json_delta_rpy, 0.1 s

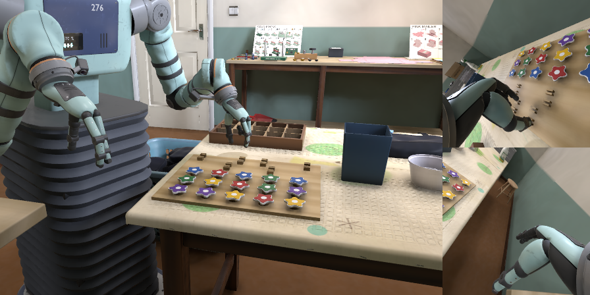R 419 -197 170, 0 0 -100, 100 0 0, 81, tips 13 -10 103, 18 89 104, 3 89 105. L 390 251 68, 3 2 -100, -100 8 -3, 26, tips 13 -13 104, 13 -65 105, 5 -36 63. Base. Camera 936 -476 364, -61 73 -32, 77 64 0

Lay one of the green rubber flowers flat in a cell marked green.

{"right": {"position": {"x": 0.0, "y": -0.3, "z": 0.0}}, "left": {"position": {"x": 1.0, "y": -19.1, "z": -0.6}, "rotation": {"roll": 0.3, "pitch": 0.3, "yaw": -2.3}}}
